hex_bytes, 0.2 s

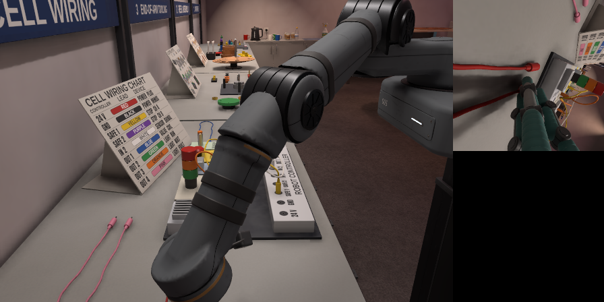R -82 452 567, -12 58 80, -90 -41 16, 16. Base. Camera 475, -1 37 93, 100 2 0

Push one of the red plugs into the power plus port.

7568677898B58877D8EF0800800800
